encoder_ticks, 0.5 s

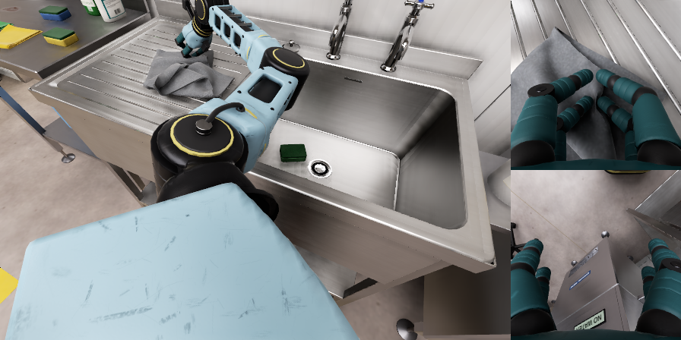R joints 144 54 -126 110 -59 91 136, 418 -242 1033, 0 0 -100, 0 100 0, 112, tips 19 -66 131, 19 66 131, -19 66 131, -19 -66 131. L joints 75 39 86 68 97 54 -85, 135 871 929, -31 64 -70, 93 35 -9, 2, tips 19 8 131, 19 -11 131, -19 -11 132, -19 10 131. Torso joints 609. Camera 78 70 1300, 20 56 -80, 94 -34 0
3691,2663,615,3295,1376,3086,3596,112,19,-66,131,19,66,131,-19,66,131,-19,-66,131,2907,2496,3025,2822,3149,2657,1084,2,19,8,131,19,-11,131,-19,-11,132,-19,10,131,609

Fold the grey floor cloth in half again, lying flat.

3692,2663,615,3296,1376,3086,3596,112,19,-66,131,19,66,131,-19,66,131,-19,-66,131,2918,2498,3012,2828,3148,2666,1075,0,19,0,131,19,-3,131,-19,-7,132,-19,6,131,609
